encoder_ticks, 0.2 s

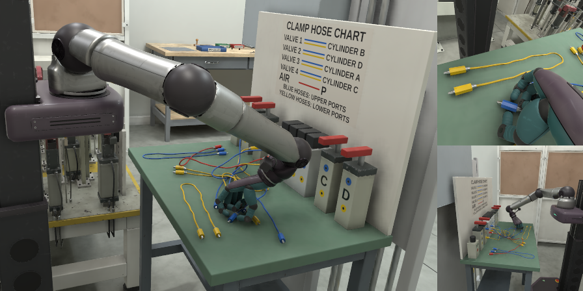R joints 68 96 61 70 120 -93 65, 373 -245 862, -28 -15 -95, -48 88 0, 12, tips 18 28 106, 18 66 108, 7 44 74, -10 40 66, -22 39 60. Torso joints 846. Base. Camera -162 -1027 1393, 49 81 -33, 86 -50 7
2818,3139,2742,2850,3414,988,2786,12,18,28,106,18,66,108,7,44,74,-10,40,66,-22,39,60,846,0,0,2048

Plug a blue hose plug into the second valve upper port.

2820,3141,2740,2850,3411,994,2784,12,18,28,106,18,66,108,7,44,75,-10,40,66,-21,39,60,846,0,0,2048
